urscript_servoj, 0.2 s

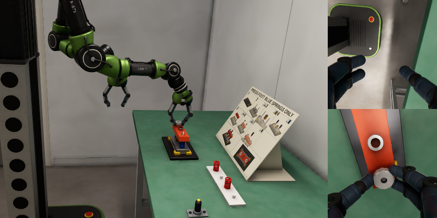R joints -17 11 75 -17 -53 -151, 569 -100 909, -6 1 -100, -99 11 6, 19, tips 0 -18 145, 12 18 147, -12 18 146. L joints -50 -24 115 -30 -68 -125, 289 46 946, -5 0 -100, 100 0 -5, 49, tips 0 34 145, 12 -33 147, -12 -33 147. Torso joints 816. Base. Camera 269 -1329 1366, 17 94 -30, 98 -16 7
servoj([-0.2884, 0.1927, 1.3110, -0.2932, -0.9201, -2.6394]) # right
rq_move(216) # right
set_thumb([0.000, -0.018, 0.145]) # right
set_index([0.012, 0.018, 0.147]) # right
set_middle([-0.012, 0.018, 0.146]) # right
servoj([-0.8705, -0.4110, 2.0158, -0.5187, -1.1955, -2.1828]) # left
rq_move(155) # left
set_thumb([0.000, 0.034, 0.145]) # left
set_index([0.012, -0.033, 0.147]) # left
set_middle([-0.012, -0.033, 0.147]) # left
set_torso([0.816])
set_base([0.000, 0.000, 0.0000])

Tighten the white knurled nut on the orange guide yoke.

servoj([-0.3386, 0.2422, 1.2452, -0.5614, -1.1397, -2.0513]) # right
rq_move(247) # right
set_thumb([0.000, -0.001, 0.138]) # right
set_index([0.012, 0.005, 0.142]) # right
set_middle([-0.012, 0.006, 0.142]) # right
servoj([-0.8713, -0.4122, 2.0168, -0.5193, -1.1954, -2.1817]) # left
set_middle([-0.012, -0.032, 0.147]) # left
set_base([0.000, 0.000, 0.0001])
